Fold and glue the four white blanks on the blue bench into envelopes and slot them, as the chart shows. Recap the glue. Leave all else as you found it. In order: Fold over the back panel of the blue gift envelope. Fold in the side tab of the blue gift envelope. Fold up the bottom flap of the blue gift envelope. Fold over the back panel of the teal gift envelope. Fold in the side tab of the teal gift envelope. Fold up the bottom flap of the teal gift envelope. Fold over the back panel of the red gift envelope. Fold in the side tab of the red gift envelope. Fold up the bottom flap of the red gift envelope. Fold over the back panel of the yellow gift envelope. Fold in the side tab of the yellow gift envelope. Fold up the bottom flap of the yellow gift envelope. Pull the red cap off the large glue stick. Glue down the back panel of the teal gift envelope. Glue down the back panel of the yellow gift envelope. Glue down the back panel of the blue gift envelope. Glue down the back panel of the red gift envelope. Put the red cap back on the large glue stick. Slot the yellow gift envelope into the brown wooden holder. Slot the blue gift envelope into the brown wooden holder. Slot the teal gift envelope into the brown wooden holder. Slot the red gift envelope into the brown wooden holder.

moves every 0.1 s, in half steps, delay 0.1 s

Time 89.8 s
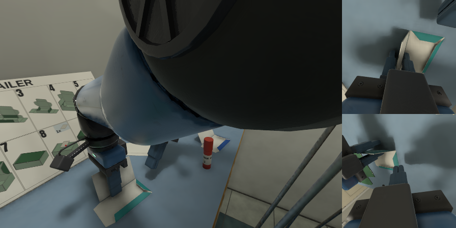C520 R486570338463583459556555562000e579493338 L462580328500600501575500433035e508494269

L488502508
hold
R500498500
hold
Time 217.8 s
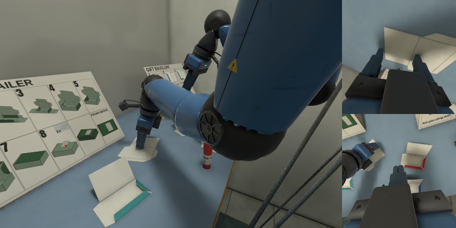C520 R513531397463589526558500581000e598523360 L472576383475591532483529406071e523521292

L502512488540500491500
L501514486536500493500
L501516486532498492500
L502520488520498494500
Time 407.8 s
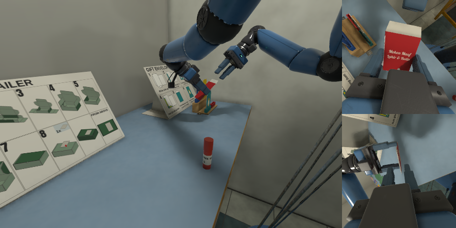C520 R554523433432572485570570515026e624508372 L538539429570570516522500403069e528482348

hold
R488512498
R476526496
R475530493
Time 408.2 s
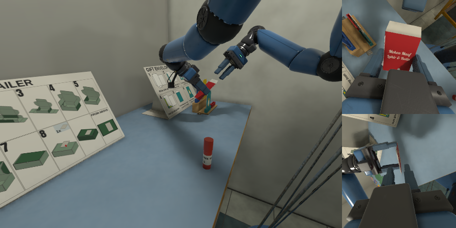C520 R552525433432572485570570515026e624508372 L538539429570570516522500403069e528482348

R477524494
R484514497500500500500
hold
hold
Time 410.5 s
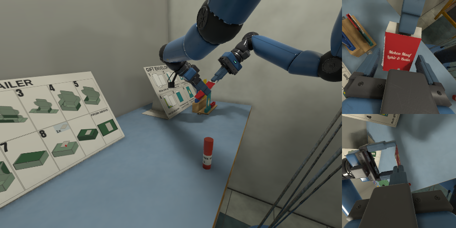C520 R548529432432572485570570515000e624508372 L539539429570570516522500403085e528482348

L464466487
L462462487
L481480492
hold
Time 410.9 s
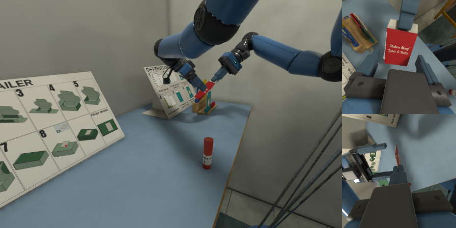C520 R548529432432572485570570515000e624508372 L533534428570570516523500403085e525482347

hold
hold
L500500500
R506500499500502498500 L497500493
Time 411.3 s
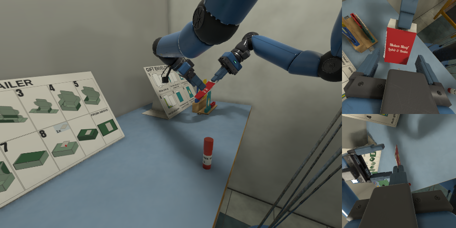C520 R548529432432572485570570515000e624508372 L532533428570570516522500403085e525482347

R532502504504508491500 L488498469500488500500
R561506510505518483500 L479496441498476502500
R577508515506524479500 L475496420495470503500
R580508527509526475500 L469494407493466503500
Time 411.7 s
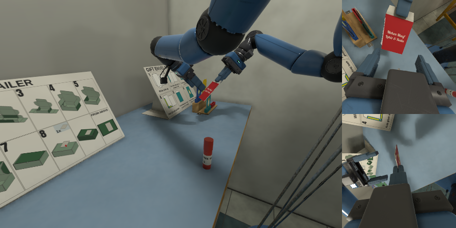C520 R557530433438578493577563510000e627509367 L529533419567571523534499406085e528494333

R572512548509528473500 L465496398494462501500
R551516577506530471500 L461498397494460501500
R532518598504530470500 L460500401492462500500
R525514604504530470500 L457500402492462500500
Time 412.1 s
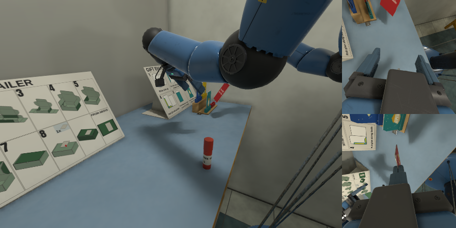C520 R570532443452587507588548497000e626508369 L522532400558573537556497418085e534503315

R521510602502532468500 L458498400492460500500
R510508598500532469500 L461498397492460500500
R493508592498530469500 L470498411492468499500
R471506588496530469500 L485500450496484499500
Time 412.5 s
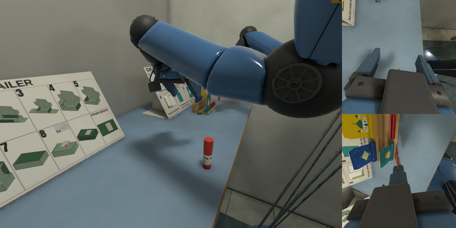C520 R575536468479596516593525473000e616505391 L512531376543576549580493441085e545508296

R455506585495530471500 L494500487498496500500
R449508586495530473500 L498502502
R455506575497526475500
R476498540499514485500
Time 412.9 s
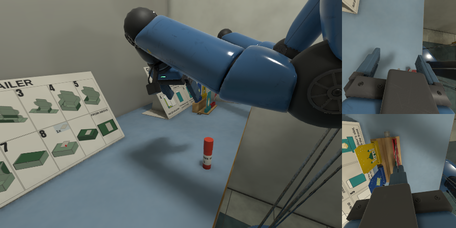C520 R566537486504599514588503452000e601493411 L510531372541576550583492444085e545508295

R492496509
hold
R500496498
hold
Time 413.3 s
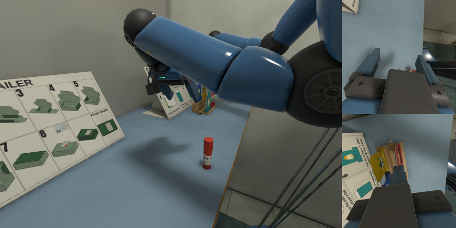C520 R564537489508599513586500449000e599492413 L510531372541576550583491444085e545508295

hold
R497502504
L498500502
hold
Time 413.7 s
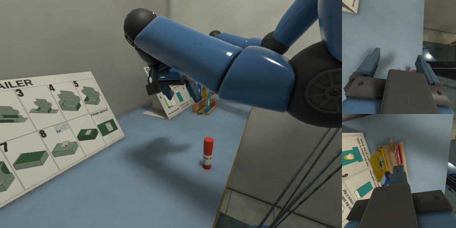C520 R564537489508599513586500449000e599492413 L510532372541576549583491444085e545508295

hold
hold
R500514498
R501526496
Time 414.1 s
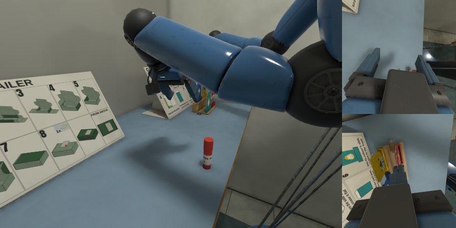C520 R564537489508599514586500449000e599492413 L510531372541576550583492444085e545508295

R503530494
R503528494
R503518494
hold
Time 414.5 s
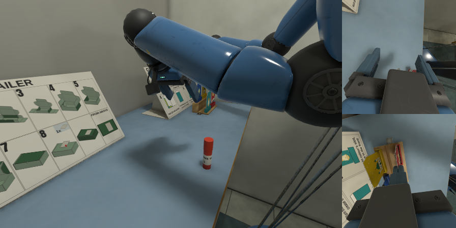C520 R564544488508599513586500449000e600493412 L510532373541576550583491444085e545508295

hold
hold
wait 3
R502498498
hold
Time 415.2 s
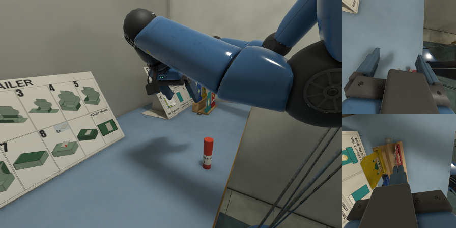C520 R565544488508599513586500449000e600493411 L510532373541576550583491444085e545508295

hold
R500498500
hold
R498500500
R498504498
R498508498
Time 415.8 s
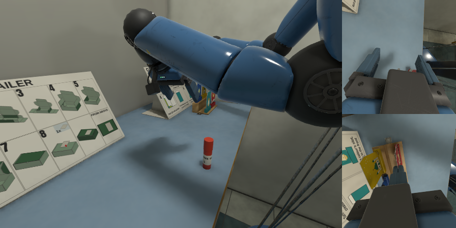C520 R564544488508599513586500449000e600493411 L510532373541576550583491444085e545508295

R500510498
R499508496
R499506494
R499504496498500502500
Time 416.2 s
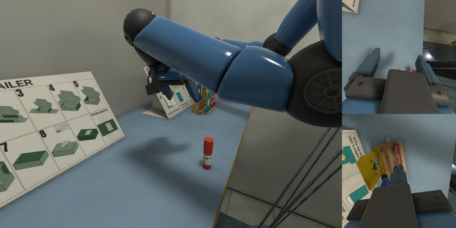C520 R564546487508599513586500449000e600493411 L510532373541576550583491444085e545508295

R498504498495500503500
R500504500495500503500
R502506502493500503500
R503506505493500505500
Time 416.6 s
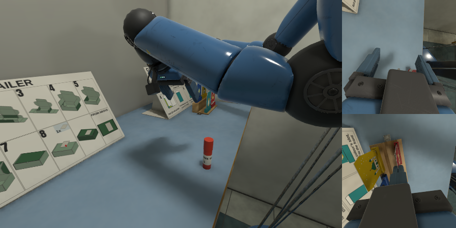C520 R564547487506599510586500449000e600493412 L510531373541576550583492444085e545508295

R505506507493500505500
R505504507491500504500
R505504507491500504500
R503504507493500505500
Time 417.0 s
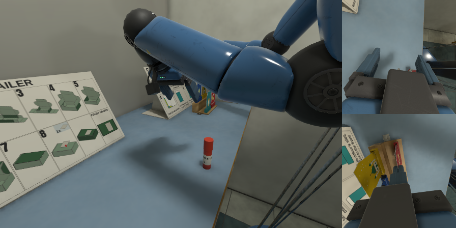C520 R565548489502600503586500449000e601490416 L510532373541576550583491444085e545508295

R503504507493500505500
R503504505
R504508503498500502500
R502510500
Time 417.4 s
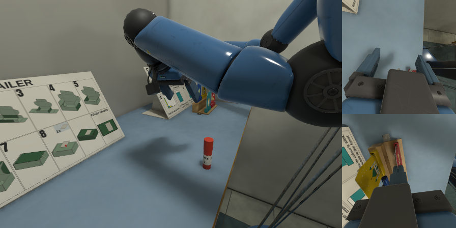C520 R566550490500600500586500449000e601489418 L510532373541576550583491444085e545508295

R500510500
R500510498
R500508500
hold
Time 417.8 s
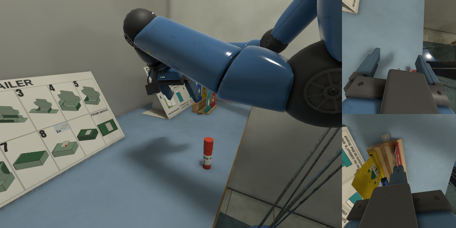C520 R566551490500600500586500449000e601489418 L510531372541576550583492444085e545508295

hold
hold
R500502502
hold
hold
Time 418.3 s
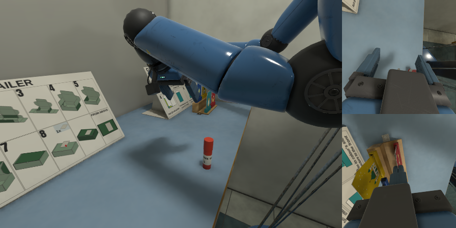C520 R566551490500600500586500449000e601489418 L510532372541576550583492444085e545508295

hold
hold
R500500500
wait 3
R500500500500500500526
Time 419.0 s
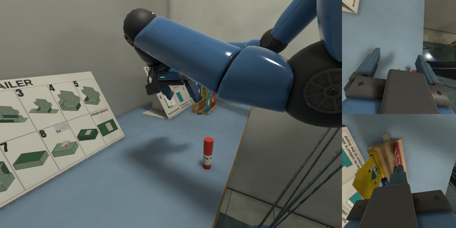C520 R566551490500600500586500449000e601489418 L510531372541576550583492444085e545508295

hold
hold
hold
hold
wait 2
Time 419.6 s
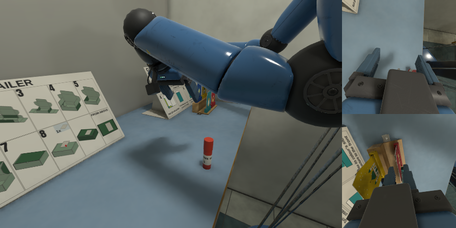C520 R566552490500600500586500449026e601489418 L510532373541576550583491444085e545508295

hold
hold
hold
R502486498
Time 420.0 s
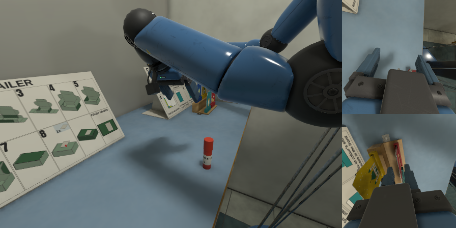C520 R566552490500600500586500449026e601489418 L510531373541576550583491444085e545508295

R509456494
R525440484
R555454468
R578474456
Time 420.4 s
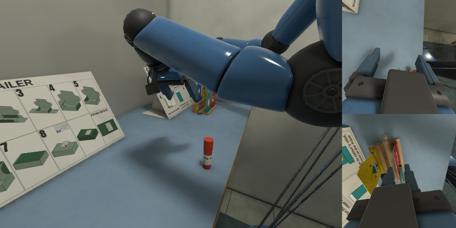C520 R568544488500600500586500449026e603491416 L510532373541576549583491444085e545508295

R589482450
R592484446
R592486446
R578488454
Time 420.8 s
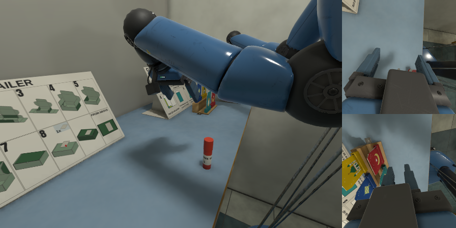C520 R586539478499600500586500449026e613499405 L510531373541576550582491444085e545508295

R543494476
hold
R502500500
R500500500
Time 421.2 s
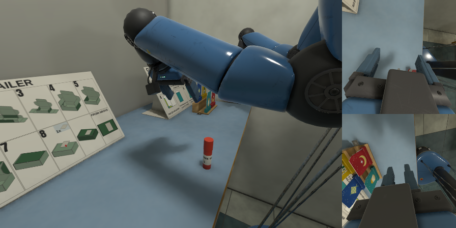C520 R596537472500600500586500449026e617503399 L510531372541576550583492444085e545508295

hold
hold
hold
hold
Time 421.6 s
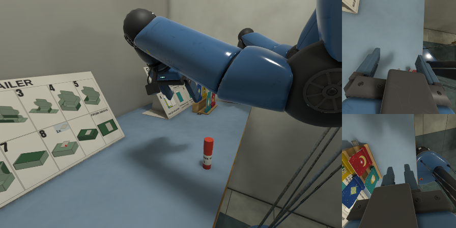C520 R597537472500600500586500449026e617503399 L510531373541576550583491444085e545508295

hold
hold
hold
hold
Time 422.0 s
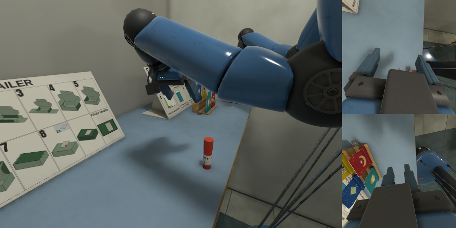C520 R596537472500600500586500449026e617503399 L510532373541576550583491444085e545508295

hold
hold
hold
hold
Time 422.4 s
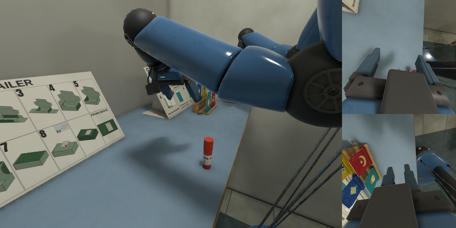C520 R597537472500600500586500449026e617503399 L510531373541576550583491444085e545508295

done
